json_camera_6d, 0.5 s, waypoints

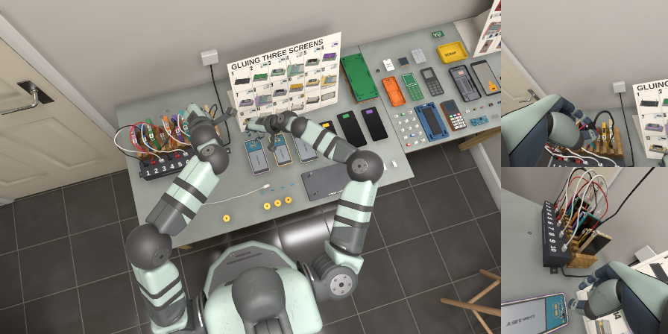R 11 -111 1210, -11 40 91, -85 -51 13, 11, tips 13 23 105, 13 56 105, 5 37 62, -8 34 55. L -126 -150 955, 27 -9 96, 77 62 -15, 4, tips 11 -27 105, 13 -51 106, 6 -38 53, -8 -36 47. Base. Camera 1253, 2 -26 -96
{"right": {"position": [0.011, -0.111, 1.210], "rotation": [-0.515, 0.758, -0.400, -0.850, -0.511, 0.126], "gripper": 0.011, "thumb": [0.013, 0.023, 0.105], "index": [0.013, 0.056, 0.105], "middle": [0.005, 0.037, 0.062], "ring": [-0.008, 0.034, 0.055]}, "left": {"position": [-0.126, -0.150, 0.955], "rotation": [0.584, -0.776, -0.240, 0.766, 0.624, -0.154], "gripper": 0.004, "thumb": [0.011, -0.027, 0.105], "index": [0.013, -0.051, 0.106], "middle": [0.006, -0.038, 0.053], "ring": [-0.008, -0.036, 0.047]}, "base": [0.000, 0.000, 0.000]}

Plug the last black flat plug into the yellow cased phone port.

{"right": {"position": [0.011, -0.111, 1.210], "rotation": [-0.515, 0.758, -0.400, -0.850, -0.511, 0.126], "gripper": 0.011, "thumb": [0.012, 0.023, 0.104], "index": [0.013, 0.055, 0.105], "middle": [0.005, 0.036, 0.063], "ring": [-0.008, 0.034, 0.056]}, "left": {"position": [-0.133, -0.157, 0.942], "rotation": [0.613, -0.759, -0.221, 0.745, 0.648, -0.159], "gripper": 0.000, "thumb": [0.013, -0.037, 0.102], "index": [0.014, -0.041, 0.103], "middle": [0.006, -0.037, 0.053], "ring": [-0.008, -0.036, 0.047]}, "base": [0.000, 0.000, 0.000]}
